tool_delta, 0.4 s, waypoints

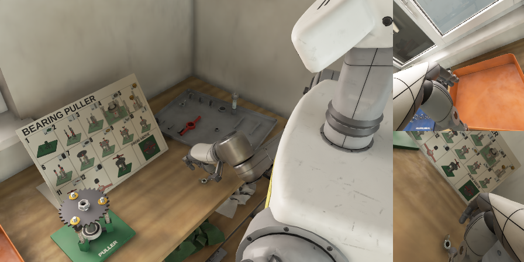R 14 803 774, 4 98 21, -82 -9 56, 34, tips 13 13 128, 17 79 124, 7 47 80, -11 43 72. L -446 513 245, 0 100 0, 95 0 -32, 104, tips 9 10 133, 25 -112 135, 6 -113 135, -11 -113 131. Base. Camera 854, 0 63 78, 100 0 0

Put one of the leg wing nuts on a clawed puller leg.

R493493503510512526486t501509495i500495500m500500500r500500500 L500500500 B500500500
